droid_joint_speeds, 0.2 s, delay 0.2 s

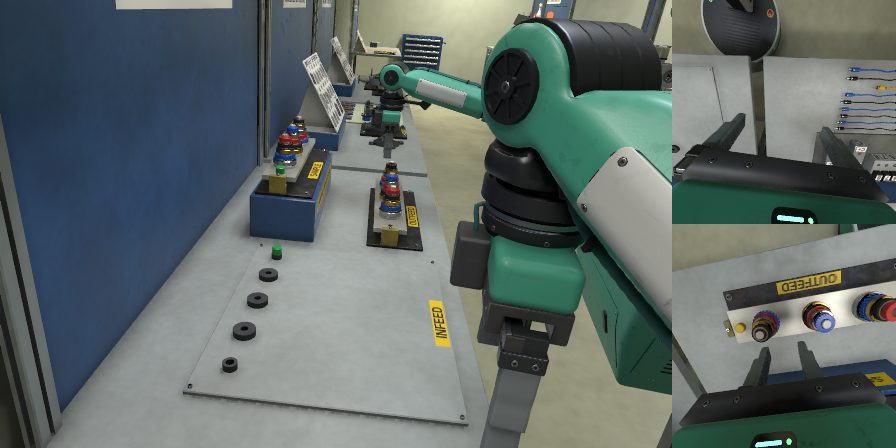R joints 83 77 -72 72 84 -101 -15, 543 -692 160, -1 -1 -100, -16 99 -1, 40. L joints 120 86 -82 133 -60 115 -125, 319 387 294, 0 -1 -100, 0 100 -1, 110. Torso joints 607. Camera 380 703 537, 19 -90 -40, -97 -24 7

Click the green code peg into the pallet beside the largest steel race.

[-0.08, -0.06, 0.08, 0.59, 0.09, -0.03, 0.66, 0.63, 0.00, 0.00, 0.00, 0.00, 0.00, 0.00, 0.00, 0.00, 0.000]
